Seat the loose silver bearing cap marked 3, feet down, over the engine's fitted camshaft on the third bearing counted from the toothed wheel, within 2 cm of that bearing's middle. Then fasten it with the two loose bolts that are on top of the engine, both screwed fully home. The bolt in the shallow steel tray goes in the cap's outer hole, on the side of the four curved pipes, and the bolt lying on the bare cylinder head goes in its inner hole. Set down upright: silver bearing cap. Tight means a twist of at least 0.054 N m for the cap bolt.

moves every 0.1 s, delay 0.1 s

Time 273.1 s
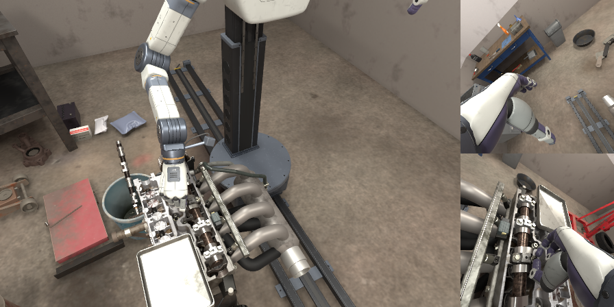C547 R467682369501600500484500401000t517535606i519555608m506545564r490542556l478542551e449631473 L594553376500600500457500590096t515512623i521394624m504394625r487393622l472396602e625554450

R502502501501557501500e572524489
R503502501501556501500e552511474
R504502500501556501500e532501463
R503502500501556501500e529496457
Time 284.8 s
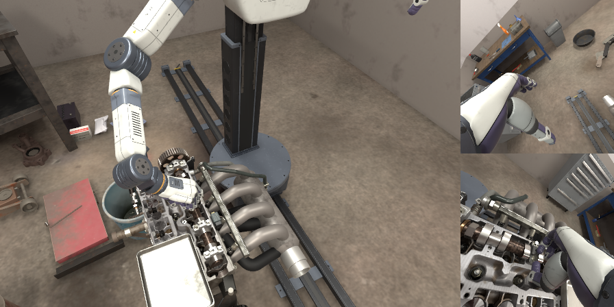C547 R469682369501600499588500548007t517531606i518563608m507543574r490540566l478539559e438603427 L594553376500600500457500590096t515512623i521394624m504394625r487393622l472396602e625554450

R500501501500443501500
R500501501501445502500
R499500500501462502500
R499500500500483502500
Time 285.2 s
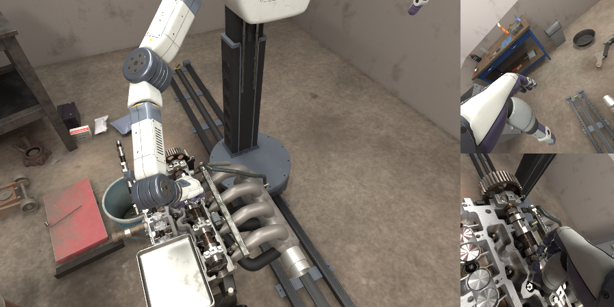C547 R470682369501600500538499592007t517531606i518563608m507543574r490540566l478539559e452602416 L594553376500600500457500590096t515512623i521394624m504394625r487393622l472396602e625554450

R498501500
hold
Rt500503500i500496500
Rt500505500i500495500
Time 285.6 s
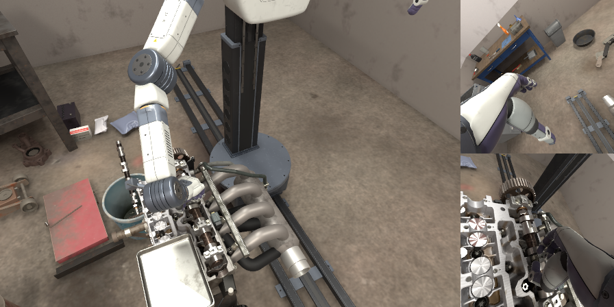C547 R469682369500600500531500595007t517531606i518562608m507543574r490540566l478539559e453602416 L594553376500600500457500590096t515512623i521394624m504394625r487393622l472396602e625554450

Ri500495500
Ri501495500
Ri500500499
R499500500500501500500t500498500i500499499
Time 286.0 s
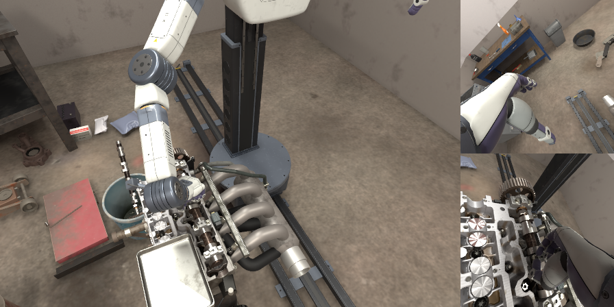C547 R469682369500600500531500595000t517536606i518558609m507543574r490540566l478539559e452602416 L594553376500600500457500590096t515512623i521394624m504394625r487393622l472396602e625554450

R500501500500502500500t501500499i501496498
R500501499500518500500i501495498m500500498r500501498l501501498
R500500499500539500500t501502499i501495498m500500497r500500497l501500497e478501513
R498500498500553500500m500500497
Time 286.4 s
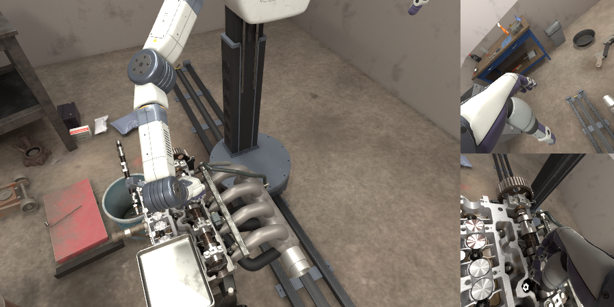C547 R470682369500600500547500588000t518535606i519557608m507543573r490541564l479539558e449602418 L594553376500600500457500590096t515512623i521394624m504394625r487393622l472396602e625554450

R497501498500557500500t500503499m500500497r500500497l500500498
R497501498500557499500i500496499
R497501499499556499500t500503499m500500498l500501498e457496539
R497501499499556500500t501504498i501495498m500501498r500501498
